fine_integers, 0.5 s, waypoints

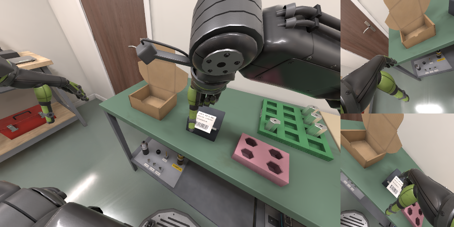R 359 32 1020, 0 0 -100, 100 0 0, 72, tips 15 -12 123, 15 106 124, 7 44 75, -10 40 67, -22 40 60. L 280 424 1004, 0 0 -100, -100 0 0, 96, tips 15 12 123, 21 -106 124, 4 -106 125, -13 -107 122, -28 -104 102. Base. Head 17 41. Camera 101 27 1232, 72 22 -66, 29 -96 0
35873,3195,101997,22214,22208,-35,7197,1511,-1230,12299,1537,10552,12377,656,4382,7491,-968,4024,6654,-2164,3951,5961,28018,42373,100357,22191,-22212,18,9600,1501,1198,12309,2112,-10566,12424,400,-10619,12530,-1257,-10691,12154,-2816,-10436,10223,0,0,0,2986,7202

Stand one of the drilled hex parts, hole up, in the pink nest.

38425,-1988,101384,21753,22623,-58,3954,1529,1050,12420,1543,8112,12498,639,4383,7514,-968,4025,6666,-2147,3953,5948,28036,42383,100351,22197,-22220,9,9600,1501,1197,12309,2112,-10566,12424,400,-10619,12530,-1257,-10691,12154,-2817,-10436,10223,-2,-2,1,2992,7201
